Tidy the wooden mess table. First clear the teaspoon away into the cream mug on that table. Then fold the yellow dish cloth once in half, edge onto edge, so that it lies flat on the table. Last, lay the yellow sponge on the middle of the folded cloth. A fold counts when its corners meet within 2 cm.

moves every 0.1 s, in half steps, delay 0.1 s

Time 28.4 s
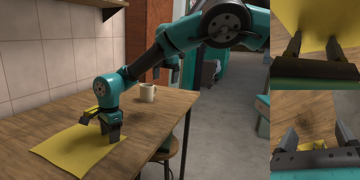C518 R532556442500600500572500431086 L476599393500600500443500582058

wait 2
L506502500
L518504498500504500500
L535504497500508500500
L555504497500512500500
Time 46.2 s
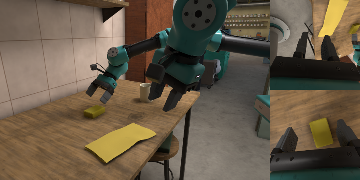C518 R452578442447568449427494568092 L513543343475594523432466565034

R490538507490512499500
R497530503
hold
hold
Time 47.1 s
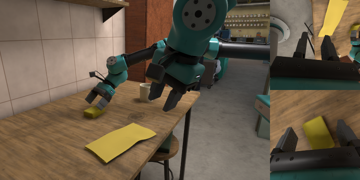C518 R449588443443564449433500575092 L513543342475594523432466565034

R499528499
hold
hold
R500502500500500500460
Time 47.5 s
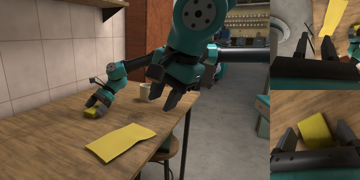C518 R449594443442564449433500575092 L513543343475594523432466565034

R500500500500500500460
R500500500500500500460
R500500500500500500463
hold
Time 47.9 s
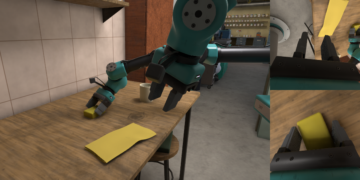C518 R449594443442564449433500575068 L513543343475594523432466565034

R500500500
hold
hold
hold
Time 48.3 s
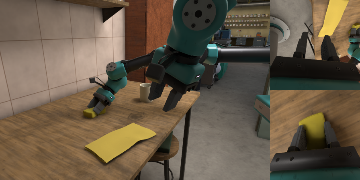C518 R449594443443564449433500575041 L513543343475594523432466565034

hold
R500500500
R500488500
R500474500
R500458500
R500452500
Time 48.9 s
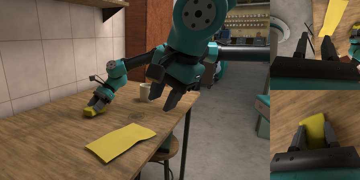C518 R449590443443564449433500575041 L513543343475594523432466565034

R500456500
R500466500
R499482499
R499492499
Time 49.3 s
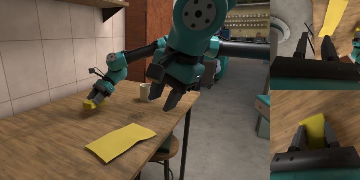C518 R449582443443564449433500575041 L513543343475594523432466565034

hold
hold
R512500484500498500500
R526500464499496501500
R538498442497494500500
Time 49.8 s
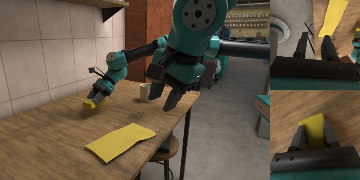C518 R450582442443564449433500574041 L513543343475594523432466565034

R548500428497492500500
R555498417499490501500
R559500416499490501500
R561500414497490500500
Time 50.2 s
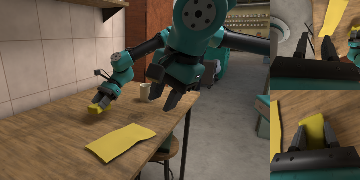C518 R461581425445562444429500570041 L513543342475594523432466565034

R561500412499490499500
R558498414501492499500
R559500413501492499500
R561500414501494499500
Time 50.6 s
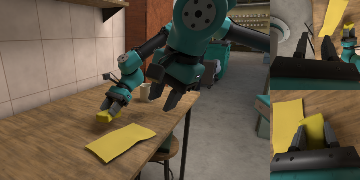C518 R472581408449562441425500566041 L513543342475594523432466565034

R557506419503494497500
R546522433503494497500
R535540448
R519546474501498499500 L500500500
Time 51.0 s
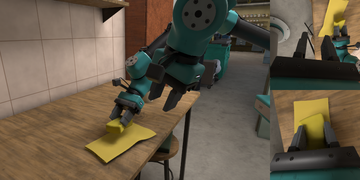C518 R484583391452564440422500563041 L513543342475594523432466565034

R507540490500498500540
R499524501500500500540
R500508500500500500540
R500500500500500500535
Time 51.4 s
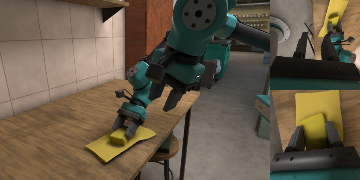C518 R486591388453564440422500562055 L513543342475594523432466565034

hold
hold
hold
hold
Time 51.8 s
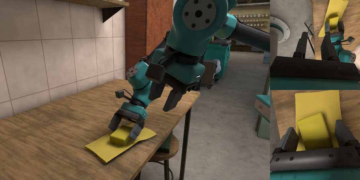C518 R486591388453564440422500562090 L513543342475594523432466565034

hold
hold
R500482500
R503460500
R511440502503498497500
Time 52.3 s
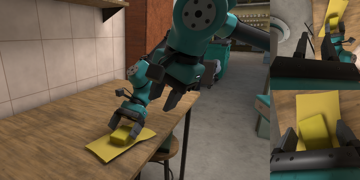C518 R487587388453564440422500562090 L513543342475594523432466565034

R520430505507498493500
R533432509509496487500
R546438513514496483500
R556444519518496481500
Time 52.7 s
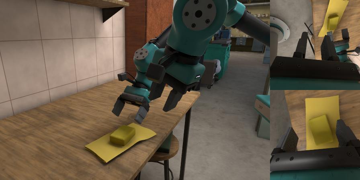C518 R492574389459570442420503560090 L513543342475594523432466565034

R563444520522496479500
R564446522525498479500
R567444522526500481500
R566448523526502484500
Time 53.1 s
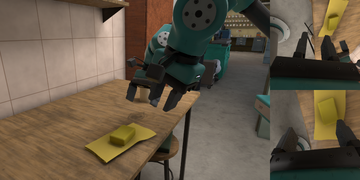C518 R506562394471584454420505559090 L513543342475594523432466565034

R562450522528504488500
R550458517524504492500
R536468514518502492500
R522484509510502495500
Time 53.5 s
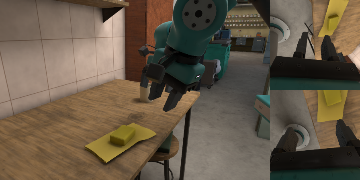C518 R518552398477593470421501562090 L513543342475594523432466565034

hold
hold
hold
hold
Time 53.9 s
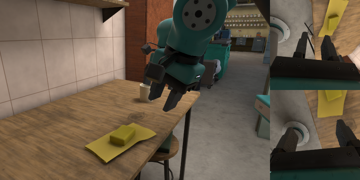C518 R519551399478594473422500562090 L513543342475594523432466565034

hold
hold
hold
hold
